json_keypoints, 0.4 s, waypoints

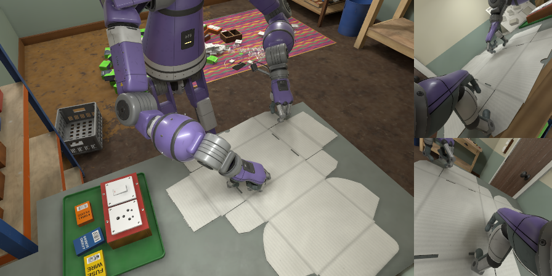R 531 -100 13, -1 0 -100, 45 89 0, 31, tips 19 15 107, 16 77 109, 6 44 74, -10 40 66. L 368 164 21, 18 -9 -98, -88 44 -20, 29, tips 19 -17 107, 16 -77 108, 6 -44 74, -10 -41 66. Base. Camera 820 -409 677, -58 35 -74, 54 84 -3
{"right": {"points": [531.2, -99.6, 132.9, 519.0, -122.2, 13.0, 542.0, -77.2, 12.9], "thumb": [19.1, 14.7, 107.2], "index": [15.9, 77.0, 108.5], "middle": [6.2, 43.6, 74.2], "ring": [-10.1, 40.4, 66.1]}, "left": {"points": [345.8, 175.5, 138.0, 346.2, 175.1, 15.6, 388.9, 153.8, 25.5], "thumb": [19.3, -16.8, 106.7], "index": [15.9, -77.2, 108.0], "middle": [6.2, -43.8, 74.3], "ring": [-10.1, -40.5, 66.2]}, "base": [0.0, 0.0, 0.000]}

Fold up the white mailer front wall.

{"right": {"points": [536.9, -34.8, 133.2, 521.2, -53.2, 13.1, 552.8, -16.0, 13.2], "thumb": [16.2, 16.7, 107.3], "index": [15.9, 76.9, 107.5], "middle": [6.2, 43.7, 74.9], "ring": [-10.1, 40.4, 66.2]}, "left": {"points": [284.6, 123.4, 137.1, 300.3, 115.3, 16.0, 341.5, 95.0, 32.4], "thumb": [17.0, -16.4, 107.0], "index": [15.5, -77.2, 107.5], "middle": [6.2, -43.7, 74.9], "ring": [-10.1, -40.5, 66.1]}, "base": [-0.7, 0.2, 0.000]}
